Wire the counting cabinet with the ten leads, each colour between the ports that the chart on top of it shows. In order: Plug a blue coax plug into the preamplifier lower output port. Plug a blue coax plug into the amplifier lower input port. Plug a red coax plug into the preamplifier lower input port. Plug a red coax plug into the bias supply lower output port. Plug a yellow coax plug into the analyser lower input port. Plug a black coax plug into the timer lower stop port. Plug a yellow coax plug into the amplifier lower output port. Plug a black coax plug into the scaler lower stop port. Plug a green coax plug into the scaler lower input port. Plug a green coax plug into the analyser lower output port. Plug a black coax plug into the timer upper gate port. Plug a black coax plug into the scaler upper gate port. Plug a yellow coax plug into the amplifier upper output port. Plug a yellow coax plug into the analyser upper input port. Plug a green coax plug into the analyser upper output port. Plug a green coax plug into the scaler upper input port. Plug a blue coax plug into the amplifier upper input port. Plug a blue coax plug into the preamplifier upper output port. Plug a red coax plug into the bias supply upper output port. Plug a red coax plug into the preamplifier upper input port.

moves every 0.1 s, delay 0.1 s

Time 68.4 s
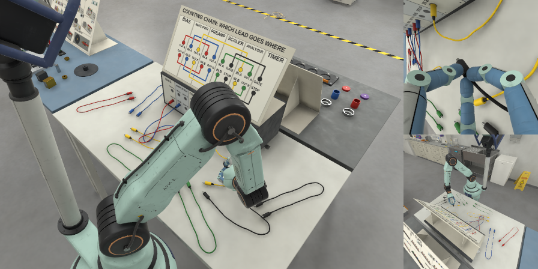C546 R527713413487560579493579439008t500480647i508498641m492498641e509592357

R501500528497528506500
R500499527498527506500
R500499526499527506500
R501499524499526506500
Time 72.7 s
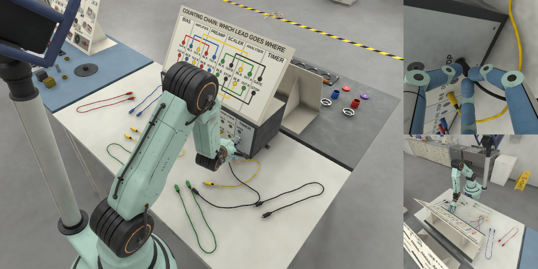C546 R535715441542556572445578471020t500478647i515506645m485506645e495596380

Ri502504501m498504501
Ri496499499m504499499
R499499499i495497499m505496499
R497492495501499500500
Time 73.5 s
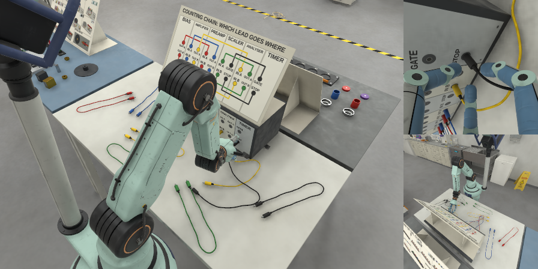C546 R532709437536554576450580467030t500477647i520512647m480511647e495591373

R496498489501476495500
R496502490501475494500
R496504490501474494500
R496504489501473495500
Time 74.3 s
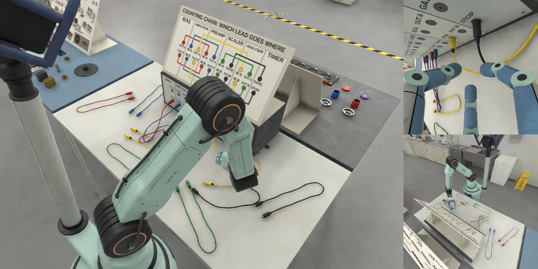C546 R527710427481549585499586449030t500477647i519512647m480511647e512598363

R497504482501470495500
R497504481501470495500
R498504481501469495500
R499504482500470496500
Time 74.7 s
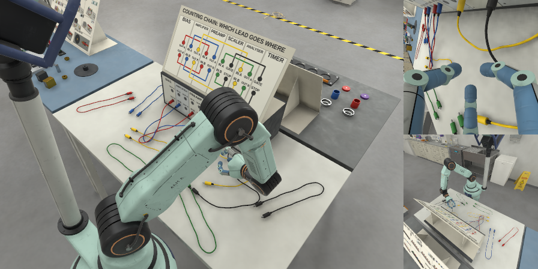C546 R524712419450551570528586457030t500477647i519512647m480511647e518604362

R499505482499470496500
R499505482499470496500
R500506482499470497500
R501507485498473498500
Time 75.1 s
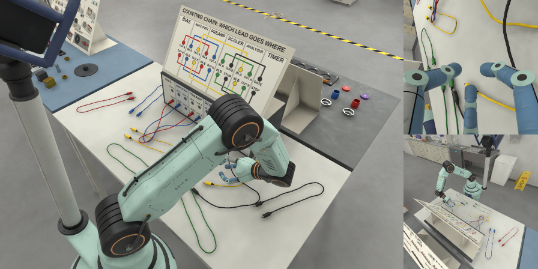C546 R523714409428555541549583474030t500477647i519512647m480511647e521610365

R501510488498476498500
R501511494499485499500
R500512498499492500500
R500507499
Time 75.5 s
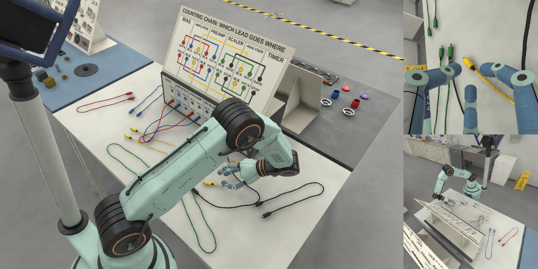C546 R524718404420557518556582488030t500477647i519512647m480511647e523616369

R500503500
hold
hold
R488502499500500501500t500501500i499499500m501500500
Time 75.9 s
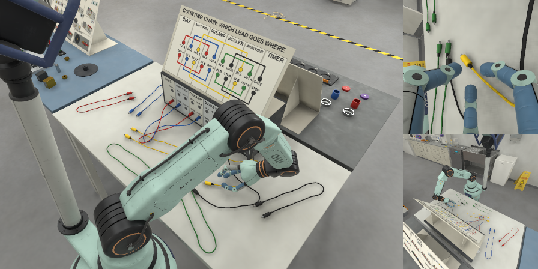C546 R524720404420557517556582488030t500477647i519512647m480511647e524617370

R477505498501499502500t500507497i492495496m509495496
R477509498t500503500i498498500m503498500
R484511499500500501500t500508497i490494495m510494495
R491511499500500501500t500498501i502501501m498501501
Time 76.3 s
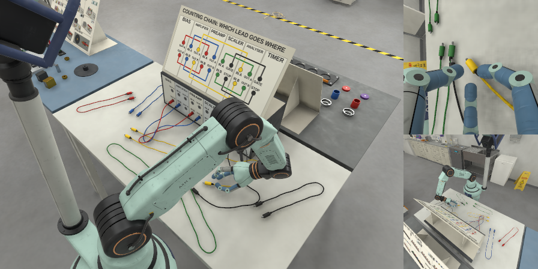C546 R515723403419556516555583489020t500482646i515509645m485509645e522616371

R494511499500500501500t500498501i502501501m498501501
R496510500500500501500
R498507500t500499501
R500504500m499502501
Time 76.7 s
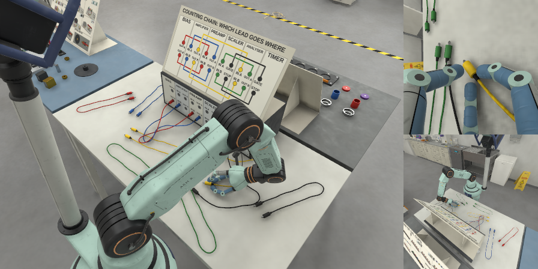C546 R513727403418554516553584489020t500480646i516507645m484507645e524619372

Ri501504502
Ri502505502m498505502
Ri502506502m498506502
Ri490497500m510497500
Ri481492490m519492490
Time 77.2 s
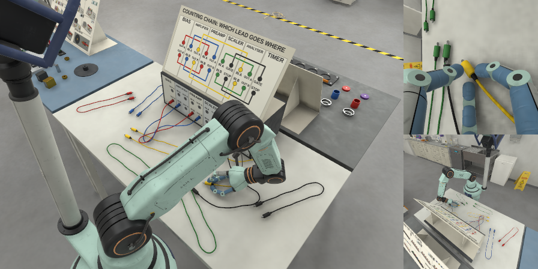C546 R513727403418555516554584489019t500481647i515506646m485506646e524619372

Ri482493490m518493490
Ri487495491m513495492
Ri488499494m511499494
Rm511500495
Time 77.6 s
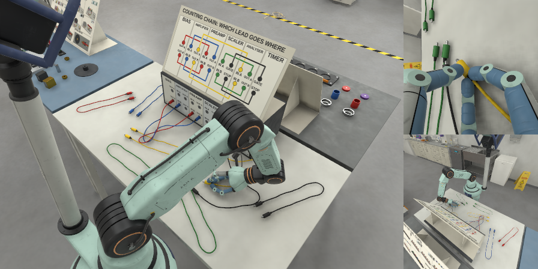C546 R513728403418555516553584489009t500481647i509500643m491500643e524619372

hold
hold
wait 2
Ri483494488m517494488
Ri482494487m518494487
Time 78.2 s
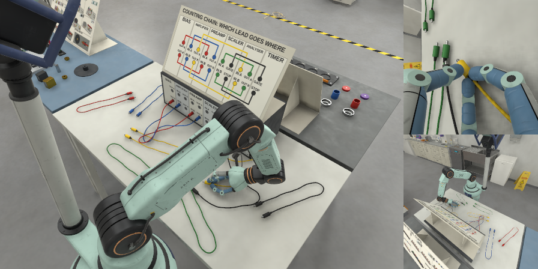C546 R513728403418555516553584489009t500481647i509501643m491501643e524619372

hold
Ri482496489m518496489
Ri482497489
hold
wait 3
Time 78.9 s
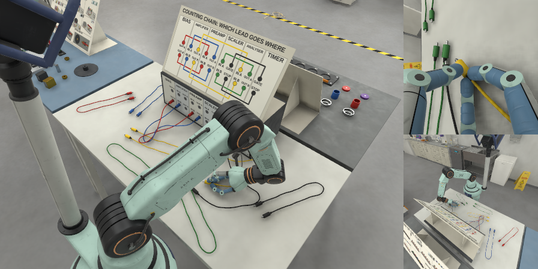C546 R513728403418555516553584489009t500480647i509499642m491499642e524619372

R499490501500500499500
R497480504499502497500
R491471516496509494500
R484466530493516491500
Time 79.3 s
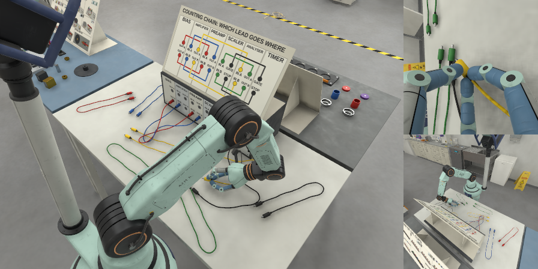C546 R511720406422559520557581484009t500480647i509499642m491499642e518610371

R477468542492522490500
R473474549491527491500
R472478551492529493500
R473480550494529494500
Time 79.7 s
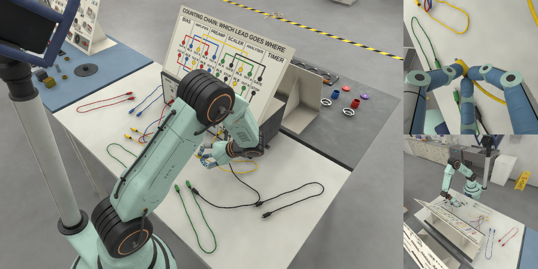C546 R501709427441572536555569453009t500480647i509499642m492499642e499593371

R474482550495529494500
R474484549496530495500
R476487548496530496500
R477489548497531497500
